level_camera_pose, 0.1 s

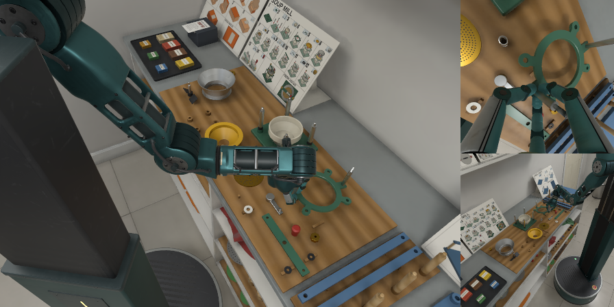R 184 778 528, 35 93 13, 73 -18 -66, 6, tips 0 -10 151, 9 5 152, -11 6 151. Base. Camera 864, 0 76 65, 100 0 0
R546694382535593513573482434006t500500500i500500500m500500500 B500500500

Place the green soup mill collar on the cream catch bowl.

R546692382536592514573481434022t500523485i469483474m529483477
